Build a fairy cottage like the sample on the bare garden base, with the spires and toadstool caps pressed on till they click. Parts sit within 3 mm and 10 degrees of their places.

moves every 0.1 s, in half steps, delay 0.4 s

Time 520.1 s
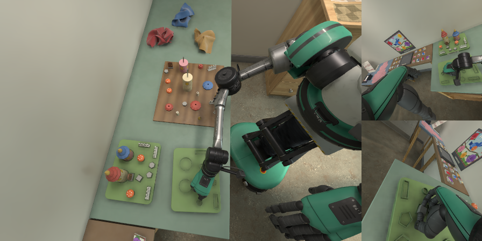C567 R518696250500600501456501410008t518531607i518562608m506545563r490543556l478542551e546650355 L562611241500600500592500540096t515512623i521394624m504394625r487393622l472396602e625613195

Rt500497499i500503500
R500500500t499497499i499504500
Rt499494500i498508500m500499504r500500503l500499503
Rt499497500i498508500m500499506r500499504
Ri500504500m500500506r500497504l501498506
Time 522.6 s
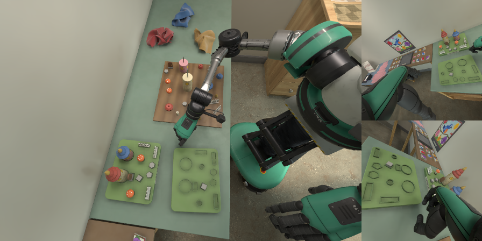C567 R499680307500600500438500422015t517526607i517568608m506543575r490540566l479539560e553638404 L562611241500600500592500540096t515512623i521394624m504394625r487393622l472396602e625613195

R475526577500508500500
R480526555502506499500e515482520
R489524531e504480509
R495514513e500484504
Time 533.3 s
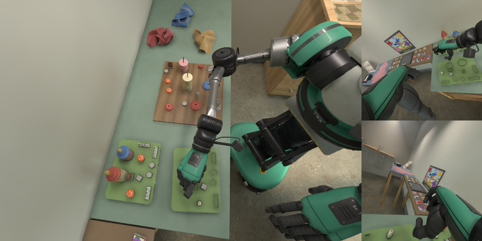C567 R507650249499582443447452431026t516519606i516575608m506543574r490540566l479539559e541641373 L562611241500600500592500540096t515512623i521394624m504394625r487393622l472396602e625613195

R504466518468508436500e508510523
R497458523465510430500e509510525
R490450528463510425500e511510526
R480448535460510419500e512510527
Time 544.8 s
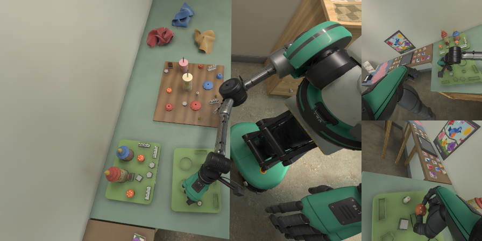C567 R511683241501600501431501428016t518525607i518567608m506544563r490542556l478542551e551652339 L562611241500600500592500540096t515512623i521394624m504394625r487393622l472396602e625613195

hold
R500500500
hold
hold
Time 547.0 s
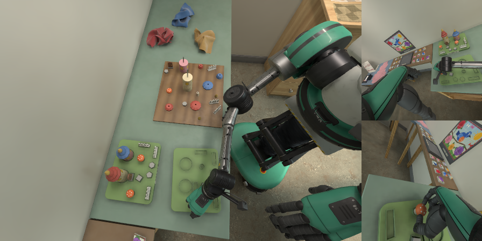C567 R512690235497600503435501424016t518526606i518567608m506544563r490542556l478542551e553651333 L562611241500600500592500540096t515512623i521394624m504394625r487393622l472396602e625613195

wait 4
Rt500504499i501495498
Rt500499500i500499500
Ri500501500
R500500500t500498500i500502500
Rt500498500i500503500
Rt500496500i500503500
Rt499494500i499506500m500499505r500498503l500500502
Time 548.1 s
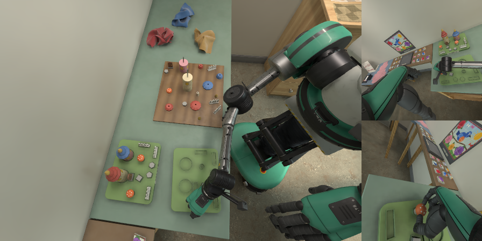C567 R512690235497600504435501424017t518525607i518567608m506544563r490542556l478542551e553651333 L562611241500600500592500540096t515512623i521394624m504394625r487393622l472396602e625613195

Rt499496500m500499507r500498506l501498505
Ri499503499m500499507r500498506l501497505
Rt499500500m500500506r500500502l501498504
R500492500r500500502l500500503
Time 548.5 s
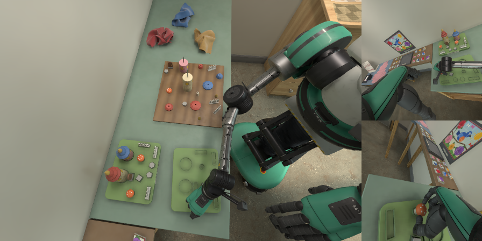C567 R512690235497600504435501424022t518521607i518571608m506544563r490542556l478542551e553651333 L562611241500600500592500540096t515512623i521394624m504394625r487393622l472396602e625613195

R501482502r500500502l500500502
R499466507500502500500m500500501l500500502
R495452519500506500500r500500502
R491448543500512500500r500500502
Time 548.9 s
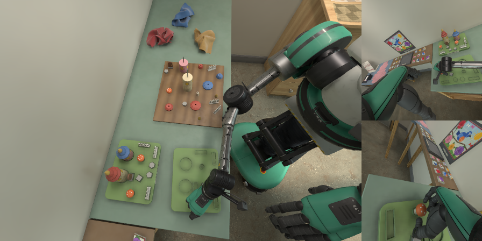C567 R512690235497600504435501424026t516518607i516575607m506543572r490540562l479539557e553651333 L562611241500600500592500540096t515512623i521394624m504394625r487393622l472396602e625613195

R483454575500520500500
R479470588500522500500
R481488582502522499500
R487502560502516499500
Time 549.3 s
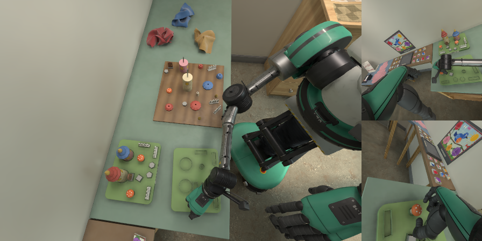C567 R512682237497600503433501426026t516518607i516575607m506543574r490540565l478539559e551650336 L562611241500600500592500540096t515512623i521394624m504394625r487393622l472396602e625613195

R494512535502510499500
R498512516
hold
hold
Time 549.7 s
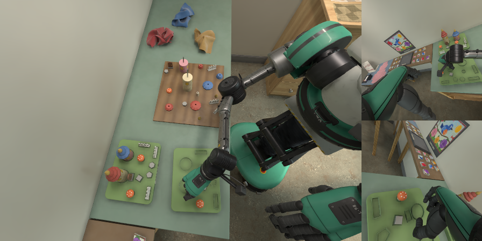C567 R508677254497600503422500437026t516518607i516575607m506543574r490540566l478539559e549653348 L562611241500600500592500540096t515512623i521394624m504394625r487393622l472396602e625613195

hold
Ri500500501
Rt501498505i500504507m500500506
Rt503490513i501514515m499507525
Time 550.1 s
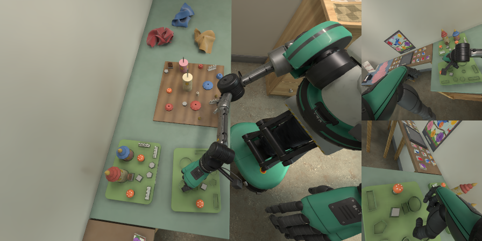C567 R507679257498600504421501439026t516518607i516575607m506543574r490540566l478539559e549654349 L562611241500600500592500540096t515512623i521394624m504394625r487393622l472396602e625613195

Rt502480516i504524515m498532545
Rt498474510i504521508m501557541
Rt498480503i503508502m503549524
Rt498490500i503503500m500529504
Ri503503500m500513500
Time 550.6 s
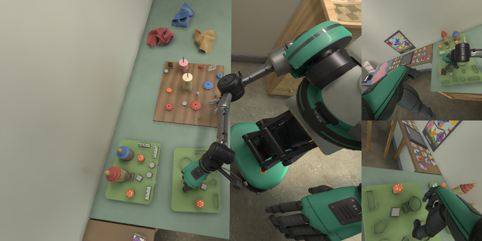C567 R507679257498600504421501439050t519508620i519595623m505550602r490540566l478539559e549654349 L562611241500600500592500540096t515512623i521394624m504394625r487393622l472396602e625613195

Rt499499500
hold
R499498503t500503501i500493501m500496500
R499490507t500509501i500488501m500490499
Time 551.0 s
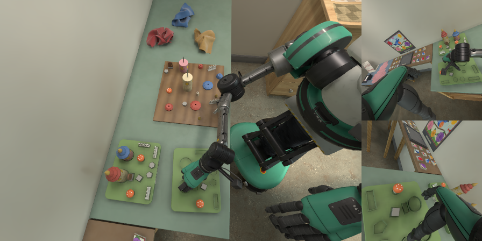C567 R507679257498600504421501439096t516488623i523605624m507602625r490540566l478539559e549654349 L562611241500600500592500540096t515512623i521394624m504394625r487393622l472396602e625613195

R496482517t500513501i500487500m500489499
R491474539500504500500t500512500i500489500m500488500e488492532
R485472565500506500500t500511500i500488500m500487500
R479474588499508498500t500513500i500487500m500488500
R477480602499508498500t500513500i500488500m500488500
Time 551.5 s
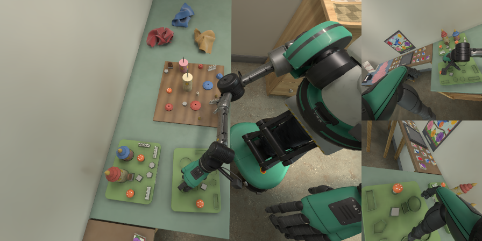C567 R507678258498600504421501439088t515494624i523595625m506598625r490540566l478539559e548654351 L562611241500600500592500540096t515512623i521394624m504394625r487393622l472396602e625613195

R475486607499508498500t500511500i500488500m500488500
R476490609500510500500t500510500i500495500m500489500
R474494610502510499500t500508500i500496500m500495500
R474496610501510497500t500503500m500497500e516488587
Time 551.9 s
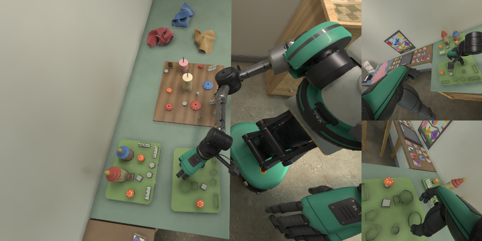C567 R504673272498600504418501443056t515510624i523580625m506583625r490540566l478539559e547654364 L562611241500600500592500540096t515512623i521394624m504394625r487393622l472396602e625613195

R474498610499510498500t500499500i500499500m500500501
R476498609500510500500t500504499i500497499m500497499
R476502609500508500500t500502500i500499500m500499500
R474502610499508498500t500506499i500497500m500497499
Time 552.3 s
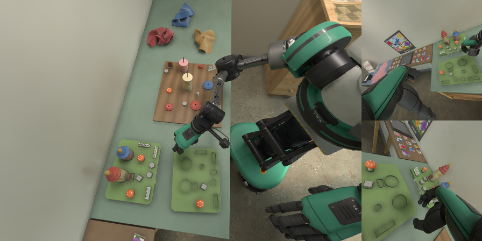C567 R498671295498600503414500448034t515522624i523571625m506571625r490540566l478539559e549653382 L562611241500600500592500540096t515512623i521394624m504394625r487393622l472396602e625613195

R474504610499510498500t501511498i500495499m500495499r500500497l501500498
R476506609500510500500t500499500i500501500m500501500r500501500l501500501
R476506609500510500500m500503501r500500501
R476506609500510500500e538448566
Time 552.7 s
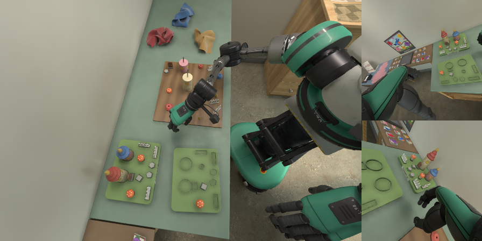C567 R493671318499600502411500454030t515524624i523569625m506569625r490540566l478539559e556650400 L562611241500600500592500540096t515512623i521394624m504394625r487393622l472396602e625613195

R476506609500510500500
R474508610499510498500
R476510609499508498500
R476512609500508500500
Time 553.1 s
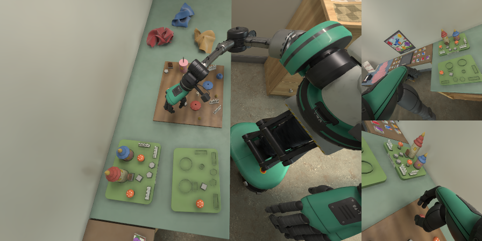C567 R488672341499600502408500461029t515525624i523569625m506569625r490540566l479539560e564642415 L562611241500600500592500540096t515512623i521394624m504394625r487393622l472396602e625613195

R476512609500510500500
R477514606500510500500
R475514607498510501500
R473516608498510501500
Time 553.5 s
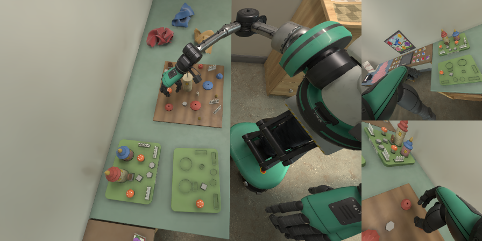C567 R482674363500600501406501466031t515524624i523569625m506570625r490540566l479539560e572627426 L562611241500600500592500540096t515512623i521394624m504394625r487393622l472396602e625613195

R475520607500510500500
R476526600500508500500
R480530583500506500500
R484530564500506500500
